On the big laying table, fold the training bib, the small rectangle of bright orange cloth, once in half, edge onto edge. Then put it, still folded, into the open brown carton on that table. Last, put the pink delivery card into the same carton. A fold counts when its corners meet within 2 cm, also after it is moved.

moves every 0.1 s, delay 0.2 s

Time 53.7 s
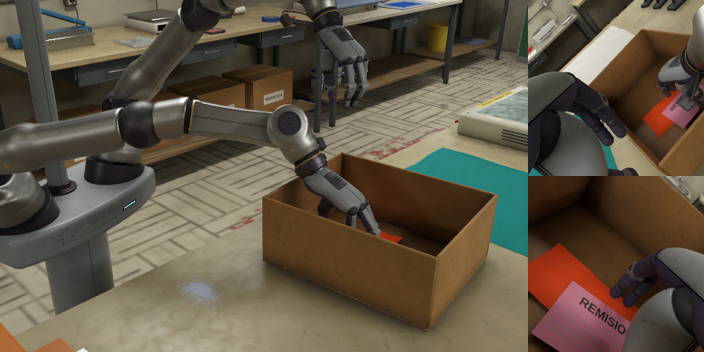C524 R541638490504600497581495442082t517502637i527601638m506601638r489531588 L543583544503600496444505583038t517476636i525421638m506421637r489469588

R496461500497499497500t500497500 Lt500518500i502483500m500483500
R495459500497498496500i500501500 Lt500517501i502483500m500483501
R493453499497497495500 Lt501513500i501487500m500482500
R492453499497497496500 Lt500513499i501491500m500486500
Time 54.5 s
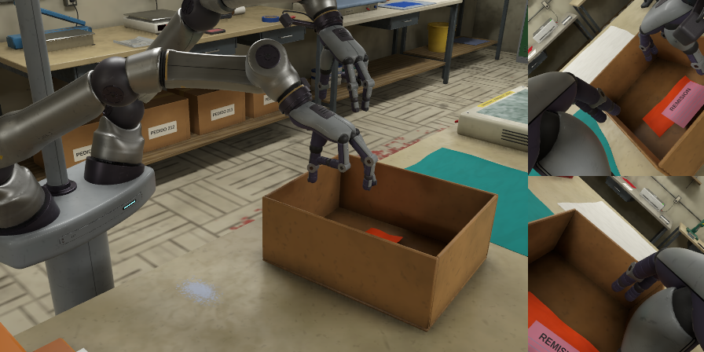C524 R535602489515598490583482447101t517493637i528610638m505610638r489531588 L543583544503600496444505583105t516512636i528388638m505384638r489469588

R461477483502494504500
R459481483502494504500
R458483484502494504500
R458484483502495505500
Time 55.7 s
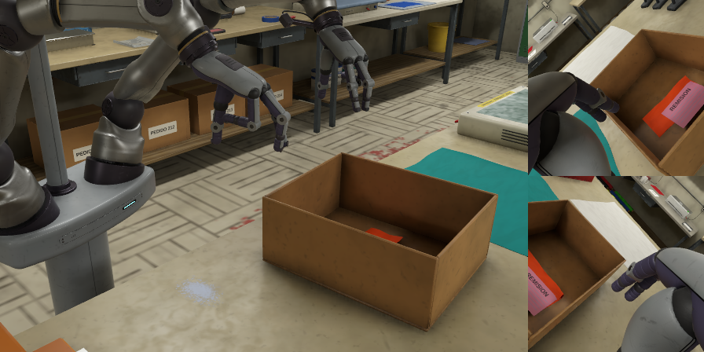C524 R496581473506600497593494463101t517493637i528610638m506610638r489531588 L543583544503600496444505583105t516512636i528385637m506384638r489469588

R500500500
hold
hold
hold
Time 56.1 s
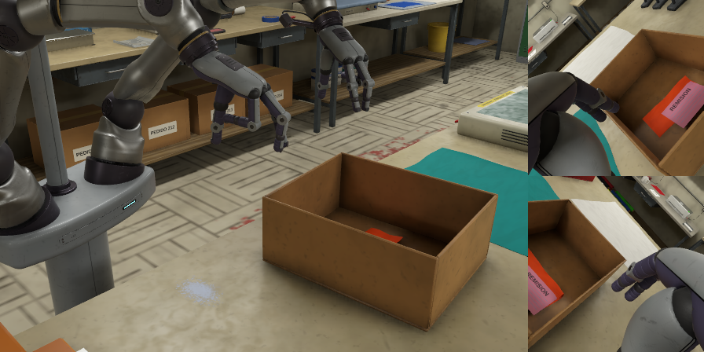C524 R496581473506600497593494463101t517493637i528610638m506610638r489531588 L543583544503600496444505583105t516512636i528385637m505384638r489469588

hold
hold
hold
hold
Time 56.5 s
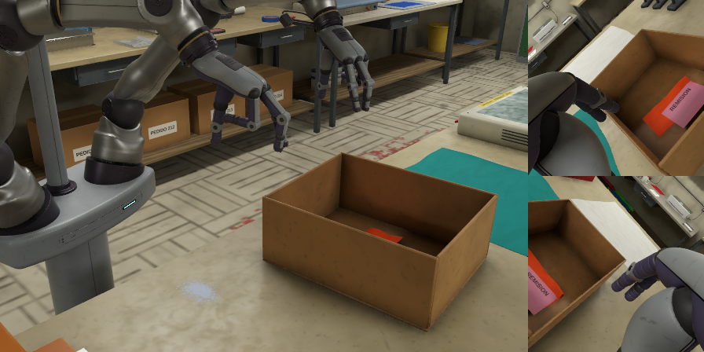C524 R496581473506600497593494463101t517493637i528610638m506610638r489531588 L543583544503600496444505583105t516512636i528385637m506384638r489469588

done
